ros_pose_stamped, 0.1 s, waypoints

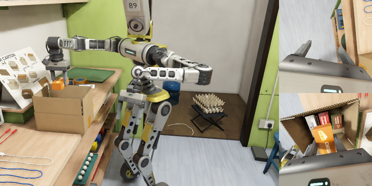R 546 -29 252, -1 0 -100, 73 -69 -1, 50. L 407 398 179, 38 17 -91, 42 -91 1, 90. Base. Camera 917 1138 675, -57 -73 -38, -79 61 1
right_pose: {position: {x: 0.5458, y: -0.0288, z: 0.2525}, orientation: {x: -0.918, y: -0.397, z: 0.003, w: 0.002}}
right_gripper: {position: 0.0497}
left_pose: {position: {x: 0.4068, y: 0.3983, z: 0.1794}, orientation: {x: -0.954, y: -0.211, z: -0.211, w: 0.043}}
left_gripper: {position: 0.0900}
base: {forward: 0.0000, left: 0.0000, turn_left: 0.000}

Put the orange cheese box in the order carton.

right_pose: {position: {x: 0.5556, y: -0.0061, z: 0.2521}, orientation: {x: -0.918, y: -0.397, z: 0.000, w: 0.001}}
right_gripper: {position: 0.0436}
left_pose: {position: {x: 0.4074, y: 0.3983, z: 0.1793}, orientation: {x: -0.954, y: -0.211, z: -0.211, w: 0.042}}
